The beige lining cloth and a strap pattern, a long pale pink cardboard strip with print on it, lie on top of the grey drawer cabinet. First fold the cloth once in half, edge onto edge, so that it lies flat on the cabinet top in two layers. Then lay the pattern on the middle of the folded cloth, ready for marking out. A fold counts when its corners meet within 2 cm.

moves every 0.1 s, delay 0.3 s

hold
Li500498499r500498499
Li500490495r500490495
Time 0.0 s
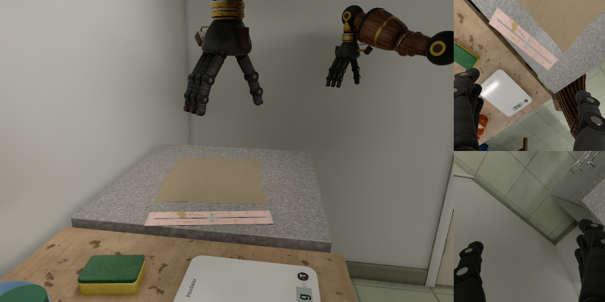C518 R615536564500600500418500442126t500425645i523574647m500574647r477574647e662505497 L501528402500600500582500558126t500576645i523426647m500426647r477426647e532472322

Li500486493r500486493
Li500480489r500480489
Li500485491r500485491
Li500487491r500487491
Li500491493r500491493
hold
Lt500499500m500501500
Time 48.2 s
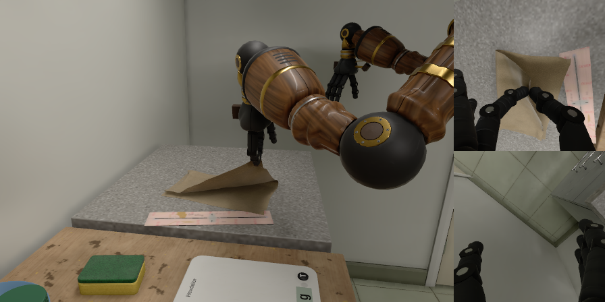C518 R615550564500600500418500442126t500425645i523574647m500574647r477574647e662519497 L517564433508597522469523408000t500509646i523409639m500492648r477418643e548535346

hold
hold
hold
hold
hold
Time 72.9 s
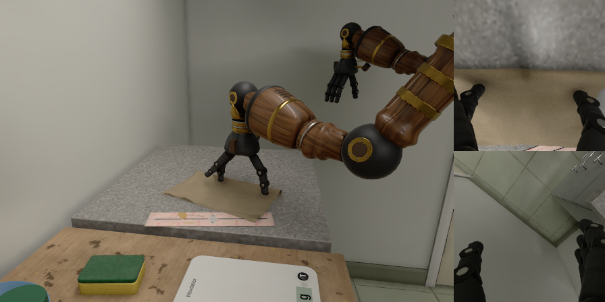C518 R615550564500600500418500442126t500425645i523574647m500574647r477574647e662519497 L510591449499600500582501442124t500572644i523399630m500430646r477401632e564548383

L500503500
hold
L499500498500501500500
L498500496500502500500t500499501
L498500496500502500500
L498500496500502500500
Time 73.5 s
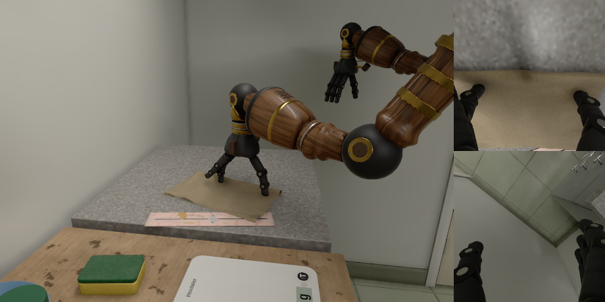C518 R615550564500600500418500442126t500425645i523574647m500574647r477574647e662519497 L510592449499600500582501442124t500572644i523399630m500430646r477401632e564548383

hold
hold
hold
hold
hold
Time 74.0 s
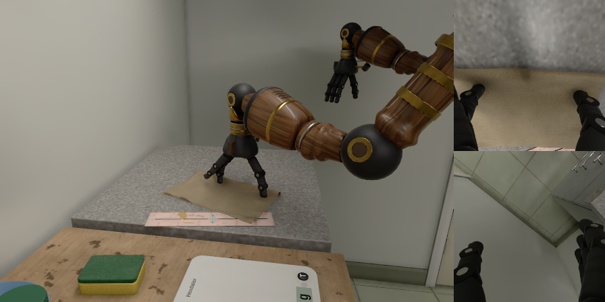C518 R615550564500600500418500442126t500425645i523574647m500574647r477574647e662519497 L509592447499600500580501440124t500572645i523399630m500430646r477401632e563548381

Lt500499500
hold
Lt500498500
hold
L501500504
L503500510t500499501
L505500517
L507500522
L508500525
L509500526
L508500526
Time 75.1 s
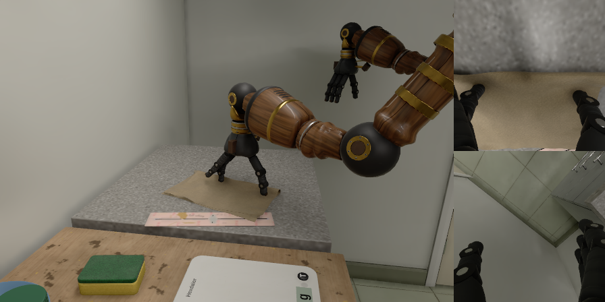C518 R615550564500600500418500442126t500425645i523574647m500574647r477574647e662519497 L511592454499600500580501440123t500572645i523399630m500430646r477401632e565547388

L507501524t500499500
L506500519
L504499514t500499500
L503495507
L502489502t500496500m500504500r500497497
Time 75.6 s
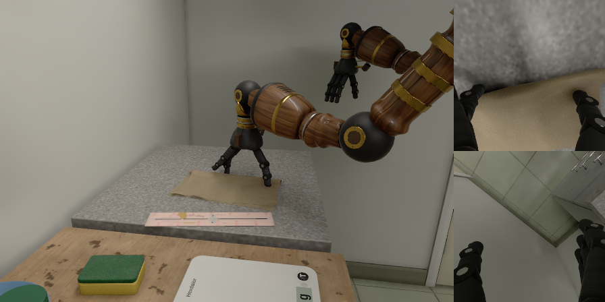C518 R615550564500600500418500442126t500425645i523574647m500574647r477574647e662519497 L515592466499600500580500440124t500572645i523399630m500430646r477401632e568545401

L512482499t500488500m500512500
L526477499m500512500
L536482499t500491500m500512500
L538489500t500494500m500512500
L525496500t500495500m500512500
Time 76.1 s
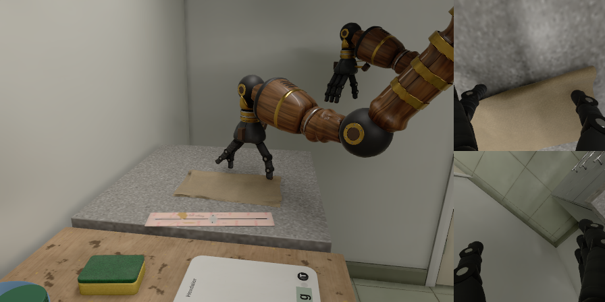C518 R615550564500600500418500442126t500425645i523574647m500574647r477574647e662519497 L519587469499600500580501440108t500564645i523399630m500438647r477401632e572546402

L509499500t500494499m500512500
Lt500493499m500512500
Lt500492499m500512500
Lt500491500m500505500
Lt500491500m500505500
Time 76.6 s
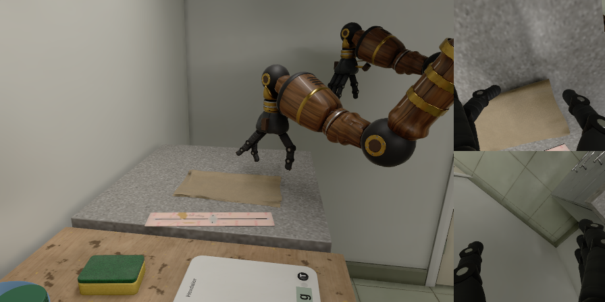C518 R615550564500600500418500442126t500425645i523574647m500574647r477574647e662519497 L532582469499600500580501440081t500555645i523399630m500456647r477401633e580549402

Lt500490500m500504500
Lt500491500
Lt500498500m500501500
Lt500497500i500501500m500507499r500497498
Lt500496499i500503503m500509498r500501501
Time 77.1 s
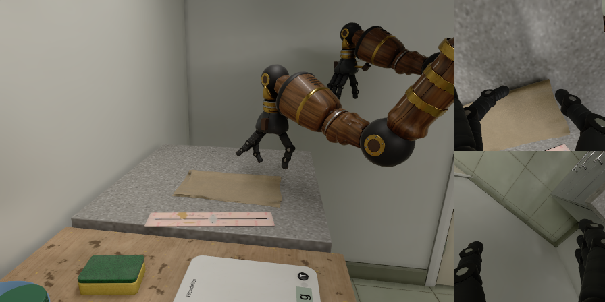C518 R615550564500600500418500442126t500425645i523574647m500574647r477574647e662519497 L532582469499600500580501440059t500543645i523399630m500466647r477401633e580549402

Lt500496500i500498498m500499500r500496497
L499500499500496500500t500495500m500496501
L497501499500489500500
L496502498500484500500
L495503498500482500500
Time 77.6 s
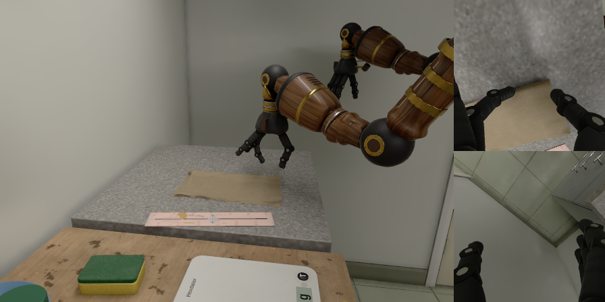C518 R615550564500600500418500442126t500425645i523574647m500574647r477574647e662519497 L532583469499600500581501442050t500537645i523399631m500469646r477400631e580549402

L495503497500482500500
L496502497500482500500
L497504497500486500500
L499508498
L501508498
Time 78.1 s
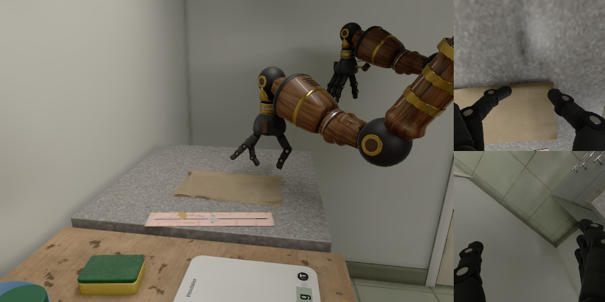C518 R615550564500600500418500442126t500425645i523574647m500574647r477574647e662519497 L529584468499600500595501468050t500535645i523397629m500468647r477399631e578549401

hold
hold
hold
L500500500
L500502500
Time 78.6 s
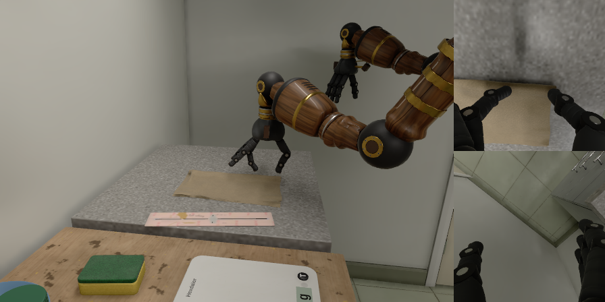C518 R615550564500600500418500442126t500425645i523574647m500574647r477574647e662519497 L529587467499600500597501477050t500535645i523397629m500468647r477399631e578550400

L500507500501499501500
L500509498
L500507495500500501500
L499505494
L499504494
L499503495
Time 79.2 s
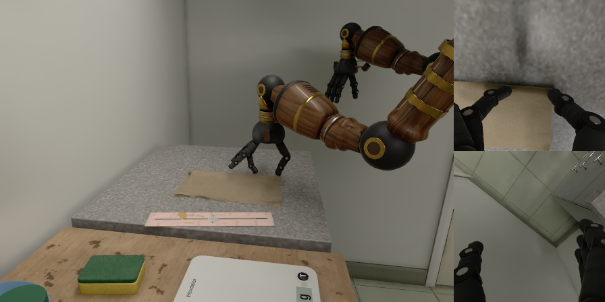C518 R615550564500600500418500442126t500425645i523574647m500574647r477574647e662519497 L529590467498600501597502478050t500535645i523397629m500468647r477399631e579550398

L499503495
L500503496
hold
hold
hold
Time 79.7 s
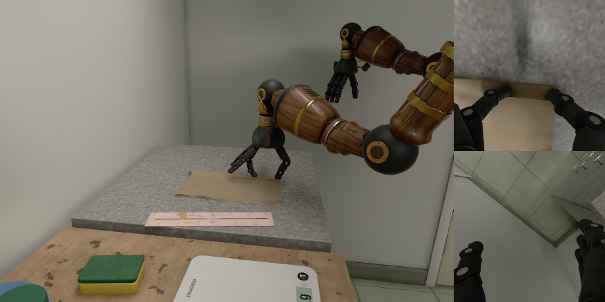C518 R615550564500600500418500442126t500425645i523574647m500574647r477574647e662519497 L528592464498600500597502477049t500535645i523397629m500468647r477399631e579551396

L499500497
L498499494
L498499491
L499499489
L499499489
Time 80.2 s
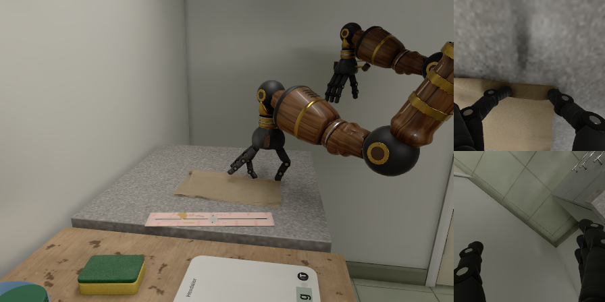C518 R615550564500600500418500442126t500425645i523574647m500574647r477574647e662519497 L528592463498600500597502477049t500534645i523397629m500467647r477399631e579552394

L498500489
hold
L500499498
hold
hold
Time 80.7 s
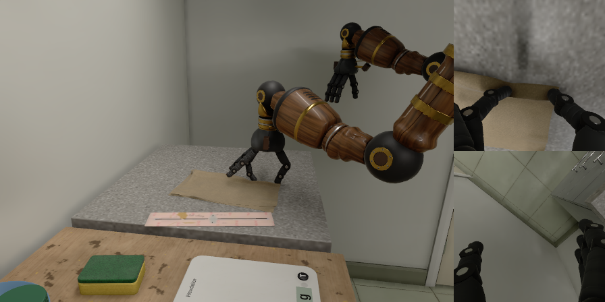C518 R615550564500600500418500442126t500425645i523574647m500574647r477574647e662519497 L527592457497600500597503477049t500534645i523397629m500467647r477399631e578553390

L501501502
L501501505
L502501512
L503500518
L504500519
L503500518
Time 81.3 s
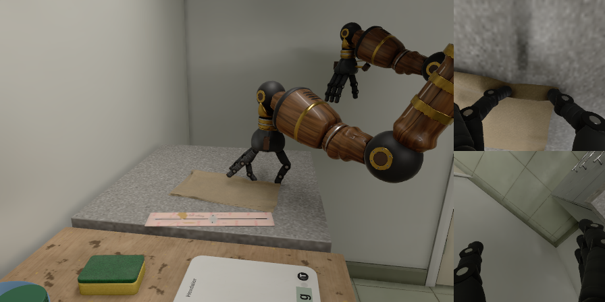C518 R615550564500600500418500442126t500425645i523574647m500574647r477574647e662519497 L528592459498600500597502477049t500534645i523397629m500467647r477399631e578552392

L502500513
L501500508
hold
hold
Lt500501501
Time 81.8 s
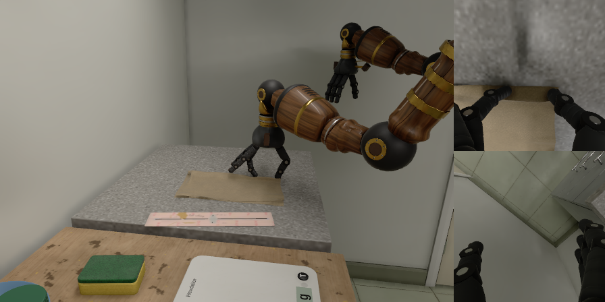C518 R615550564500600500418500442126t500425645i523574647m500574647r477574647e662519497 L529592468498600500597502477049t500534645i523397629m500467647r477399631e580550400

hold
L501500500500500501500
L501499499501497507500
L501498497503493512500t500502500m500498500
L501498496502489511500t500502500
L500499495501485508500t500503500m500497500
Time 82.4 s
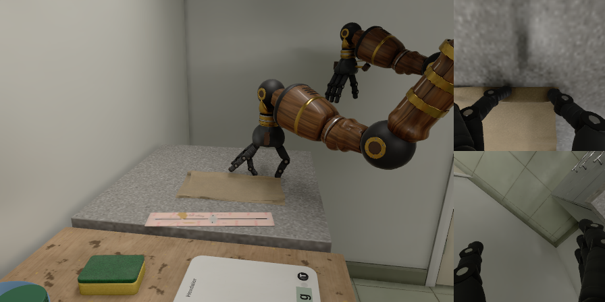C518 R615550564500600500418500442126t500425645i523574647m500574647r477574647e662519497 L529592468494600501598506479050t500535645i523397629m500467647r477399631e582551400

L498500495500483504500t500504500
L497501495500482501500t500505500m500496500
L497501495500482500500t500505500
L499501494500482500500t500506500m500496500
L500501494500481500500t500505500
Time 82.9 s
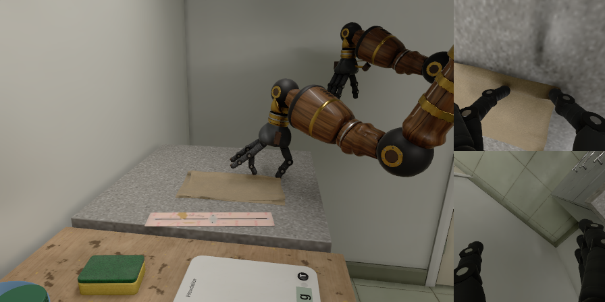C518 R615550564500600500418500442126t500425645i523574647m500574647r477574647e662519497 L529591466482598499598518503055t500538645i523397629m500465647r477399631e587553398

L500501494500481500500t500506500m500497500
L500501494499482500500t500506500
L501501493499482500500t500507500m500496500
L501501493500482500500m500497500
L502501493500482500500t500506500m500496500
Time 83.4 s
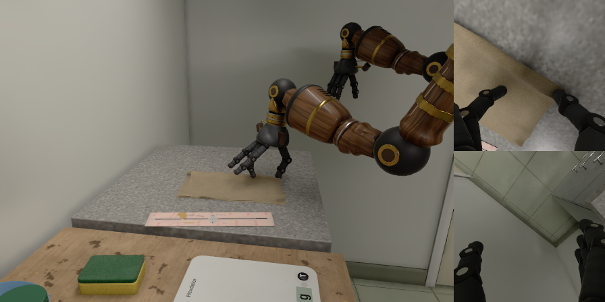C518 R615550564500600500418500442126t500425645i523574647m500574647r477574647e662519497 L528590462485599493590517540066t500543645i523397629m500460647r477399631e586552398

L502501493500481500500t500505500
L503501494500481500500t500506500m500497500
L503501494500482500500
L504501494500482500500t500505500m500497500
L504501494500482499500
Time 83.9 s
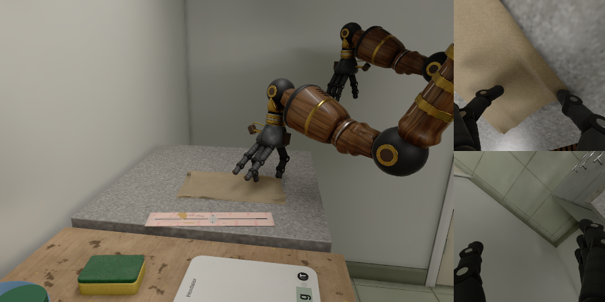C518 R615550564500600500418500442126t500425645i523574647m500574647r477574647e662519497 L529590459488599489573516566075t500549645i523397629m500456647r477399631e585553397

L505501494501482499500t500504500m500497500
L505501494502482499500
L505502494503482498500t500501500
L506502495503482498500
L507501496503482499500t500499500
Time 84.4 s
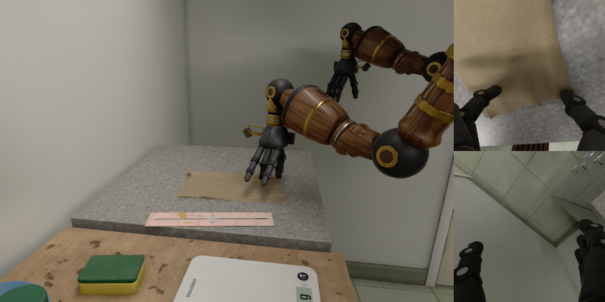C518 R615550564500600500418500442126t500425645i523574647m500574647r477574647e662519497 L532591456494599488547514587083t500554645i523397629m500452647r477399631e584553395

L507502497504483499500t500498501
L506502498506485499500t500497501
L504502498504491499500
L501502499502497500500t500497500
hold
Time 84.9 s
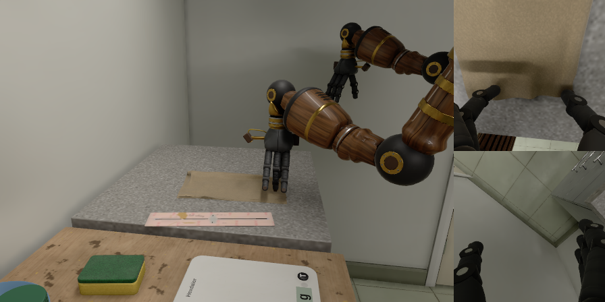C518 R615550564500600500418500442126t500425645i523574647m500574647r477574647e662519497 L536592454499600494515506599084t500554645i523397629m500452647r477399631e584555389

hold
Lt500498500
hold
L500501499501500500500
Lt500501500m500497500
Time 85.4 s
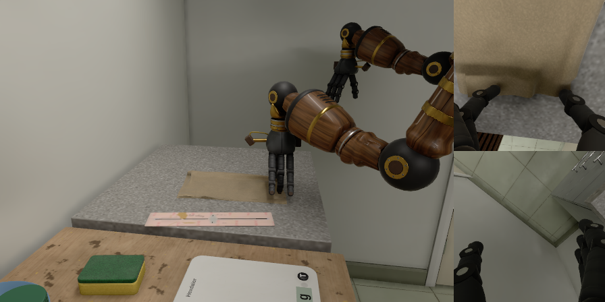C518 R615550564500600500418500442126t500425645i523574647m500574647r477574647e662519497 L536592454500600498510502599082t500551645i523397629m500452647r477399631e584556387

L500501498
L500501497t500505500m500493500
L500500497t500505500m500493500
L500500497t500507500m500491500
L499500497t500507499m500492499
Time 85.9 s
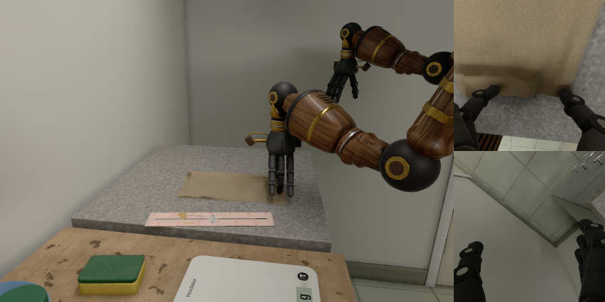C518 R615550564500600500418500442126t500425645i523574647m500574647r477574647e662519497 L536592453500600499510501599085t500552645i523397629m500450647r477399631e584556386

L499500497t500506499
Lt500505499
L500500500m500501500
Lt500502500m500503501
Lt500501500
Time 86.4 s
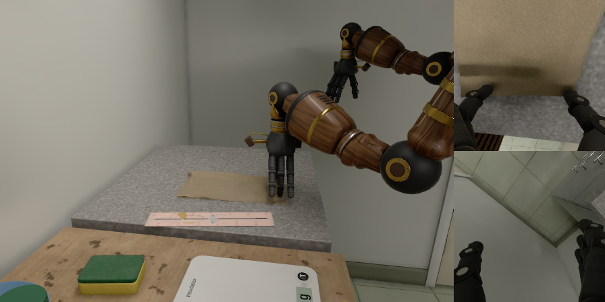C518 R615550564500600500418500442126t500425645i523574647m500574647r477574647e662519497 L536592452500600499510501599101t500559644i523397629m500440646r477399631e584556385

Lt500499501
Lt500494501i500502502m500507501r500499499
Lt500492501i500506505m500510501r500503502
Lt500492501r500505504
Li500506505r500506504
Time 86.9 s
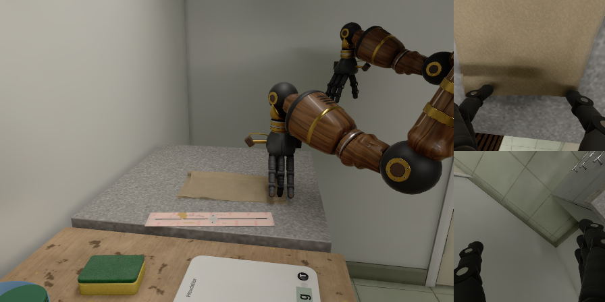C518 R615550564500600500418500442126t500425645i523574647m500574647r477574647e662519497 L536592452500600499510501599097t500559645i523398630m500444647r477400631e584556385

Lt500496500i500506505m500504500r500503502
Li500506505
Li500504503m500502500r500496497
Lt500498500i500499499r500494496
Lt500498500i500497497m500501500r500493495
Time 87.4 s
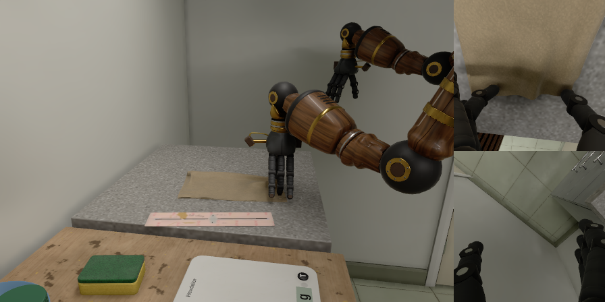C518 R615550564500600500418500442126t500425645i523574647m500574647r477574647e662519497 L536592452500600499510501599085t500553645i523406637m500450647r477411640e584556385

Lt500501500i500496497m500498500r500493494
Lt500504500i500489491m500496500r500493494
Lt500510500i500490492m500489500r500493494
Lt500511499m500488499
Lt500510499m500490499
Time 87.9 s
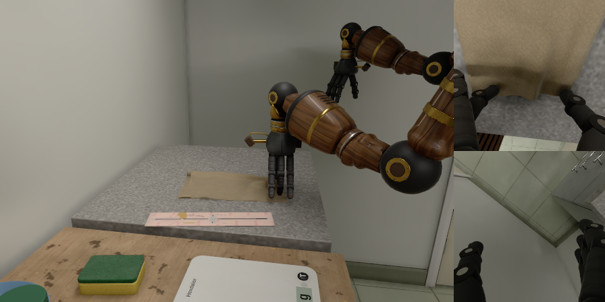C518 R615550564500600500418500442126t500425645i523574647m500574647r477574647e662519497 L536592452500600499510501599088t500554645i523404635m500448647r477405636e584556385

Lt500507499i500497497m500493499
L500500499t500505499m500499500r500496496
Li500498498
Li500496497m500502500
Lt500503500m500501500r500498498
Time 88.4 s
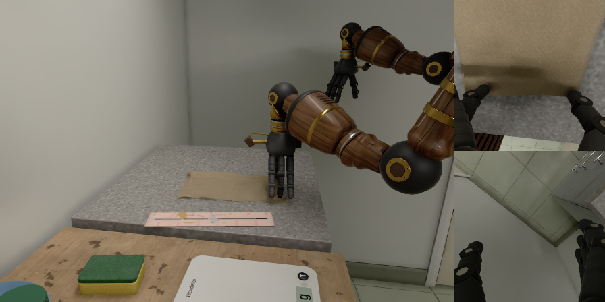C518 R615550564500600500418500442126t500425645i523574647m500574647r477574647e662519497 L536592452500600499510501599110t500564644i523400631m500436646r477401632e584556384

Lt500502500i500498498
L500500499t500502500m500499500
L500500498
L500499497499500500500t500500501r500497498
L500497497497500501500t500499501
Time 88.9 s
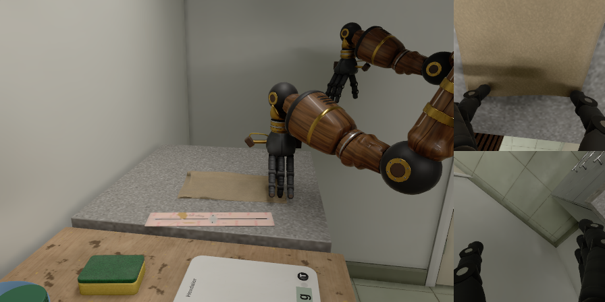C518 R615550564500600500418500442126t500425645i523574647m500574647r477574647e662519497 L536592452500600499510501599112t500568644i523397629m500438647r477402633e584556384

L500493498497500503500t500498501r500496496
L501489499499500504500t500497501r500497497
L499484498502500504500
L490479493506500504500t500498500
L478476488508500504500
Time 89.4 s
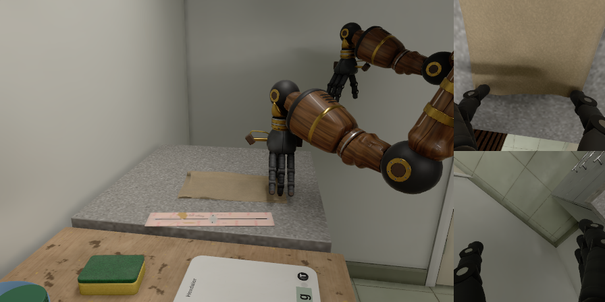C518 R615550564500600500418500442126t500425645i523574647m500574647r477574647e662519497 L536590450496600496510504599111t500567645i523397629m500437647r477399630e585556385

L466478483507500504500
L463482481505500504500
L478489488503500503500
L494496497
hold
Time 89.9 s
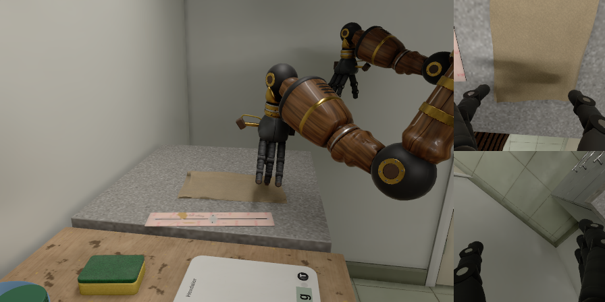C518 R615550564500600500418500442126t500425645i523574647m500574647r477574647e662519497 L522578444488599507510494599109t500564645i523397629m500437647r477398629e571553372

hold
hold
hold
L499500499
L500500499
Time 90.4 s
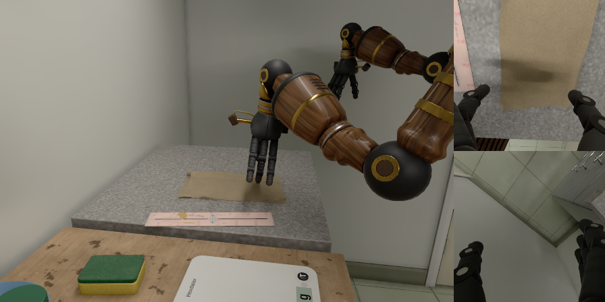C518 R615550564500600500418500442126t500425645i523574647m500574647r477574647e662519497 L521577443487599508510493599109t500564645i523397629m500437647r477398629e570552370

hold
hold
hold
hold
Lt500502500m500498500
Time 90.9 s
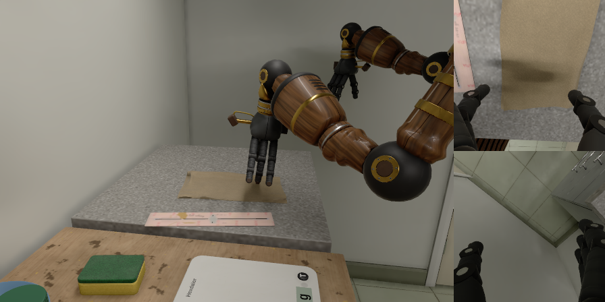C518 R615550564500600500418500442126t500425645i523574647m500574647r477574647e662519497 L521578443487599508510493599109t500564645i523397629m500437647r477398629e569552370

Lt500506501m500494501
Lt500509500m500491500
Lt500508500m500492500
Lt500506500
Lt500503500m500498500
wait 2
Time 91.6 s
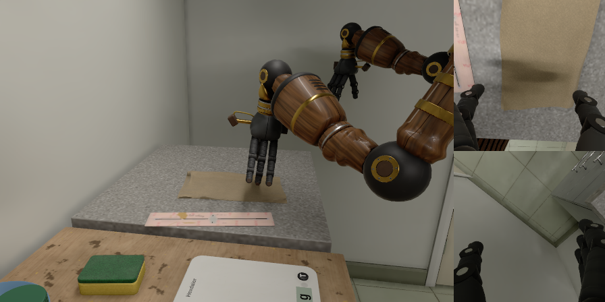C518 R615550564500600500418500442126t500425645i523574647m500574647r477574647e662519497 L521578443487599508510493599126t500574645i523397629m500427647r477398629e569552370

L488494484500498498500t500495500m500505500
L476490468499497496500t500488500m500512500
L472490461499497495500m500511500
L472492460499497495500t500490499m500511499
L472494461499496495500t500493499m500511499
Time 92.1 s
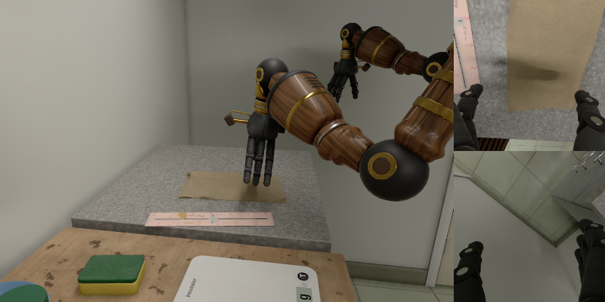C518 R615550564500600500418500442126t500425645i523574647m500574647r477574647e662519497 L514575434490599507507494600115t500568646i523397629m500435647r477398629e562548362

L473497462499496495500t500494500m500511500
L473500463499496496500t500494500m500512500
L474502465499497496500t500493500m500513496
L484501478t500492500m500512493
L494500492t500491500m500506495
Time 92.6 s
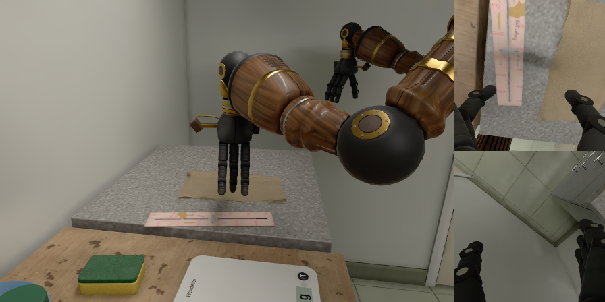C518 R615550564500600500418500442126t500425645i523574647m500574647r477574647e662519497 L499573413499600504499496600088t500558645i523397629m500452646r477398629e545529339

L500500499t500491499m500502496
Lt500491496
Lt500490493
Lt500501500i500501501m500504499r500501501
Lt500497502i500506505m500508499r500505504
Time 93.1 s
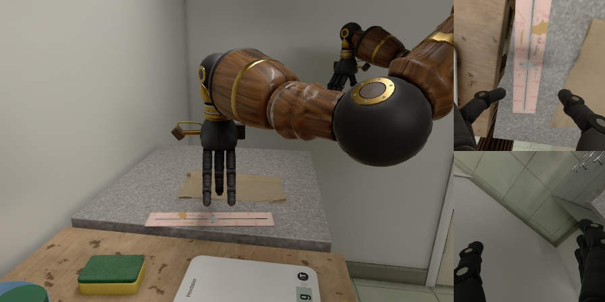C518 R615550564500600500418500442126t500425645i523574647m500574647r477574647e662519497 L496574409500600504499496600068t500547644i523397629m500461639r477398629e543524335

L501500500t500497496i500500499m500499500r500499500
Lt500495498i500501500m500501500r500499500
Lt500494498i500504503m500503500r500504504
Lt500500497i500498499m500497500r500499499
Li500497498
